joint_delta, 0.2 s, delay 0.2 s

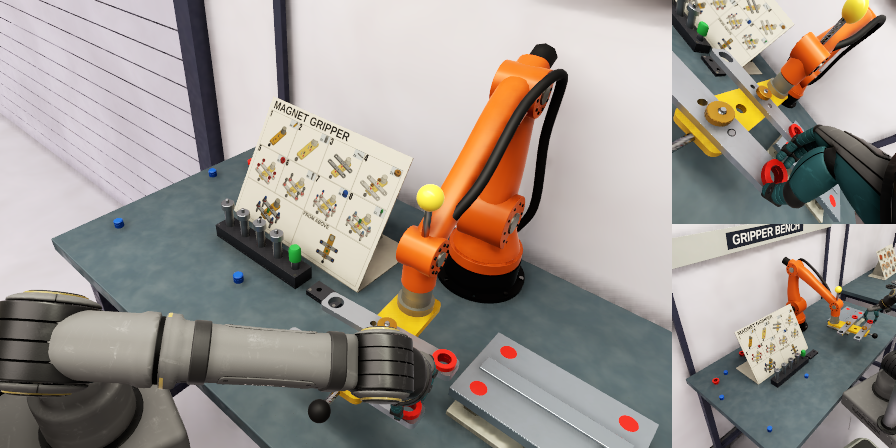R joints -84 -41 -112 89 -7 54 -60, 435 -281 167, 0 -1 -100, 93 37 -1, 31, tips 13 18 105, 18 61 105, 3 61 105. Torso joints 553. Base. Camera 123 -597 782, 42 68 -60, 86 -52 1

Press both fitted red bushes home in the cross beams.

R501500500502500498500513t500494500i500506500m500507500 B500500500
